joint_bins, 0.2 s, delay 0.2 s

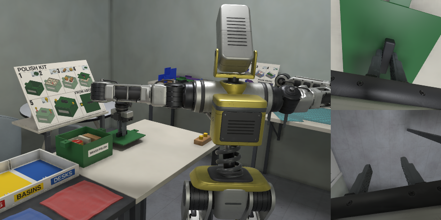R joints 122 84 -113 141 -81 93 -98, 271 -287 163, 0 0 -100, 42 91 0, 60. L joints 82 79 -96 94 -92 77 -21, 399 456 48, 0 -1 -100, -59 -81 1, 18. Torso joints 431. Base. Camera -1132 303 610, 96 -4 -27, -3 -100 4

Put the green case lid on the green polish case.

128 128 128 128 128 128 128 138 135 128 134 129 130 140 129 0 128 128 128 128
